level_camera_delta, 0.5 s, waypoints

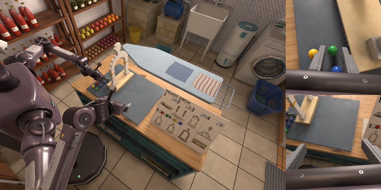R -87 596 381, 22 71 67, 95 0 -32, 110. L -261 909 824, 50 76 41, 64 0 -77, 31. Base. Camera 968, 5 81 58, 100 -6 0

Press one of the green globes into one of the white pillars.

R500500500 L506522506500500500500 B500500500
